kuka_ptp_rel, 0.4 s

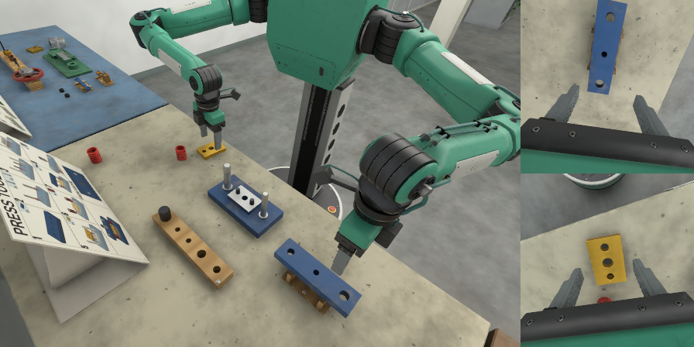R joints 77 36 -90 115 -104 87 -88, 488 -108 50, 0 0 -100, 22 98 0, 73. L joints 81 54 -71 79 82 -100 -72, 665 438 179, 1 0 -100, -100 10 -1, 80. Torso joints 681. Camera 997 453 631, -59 -41 -70, -61 79 6

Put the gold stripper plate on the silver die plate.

R: PTP_REL {A1 -0.71, A2 -0.13, A3 -0.50, A4 -0.55, A5 -0.82, A6 -0.60, A7 -0.27}
R: GRIP(76.1)
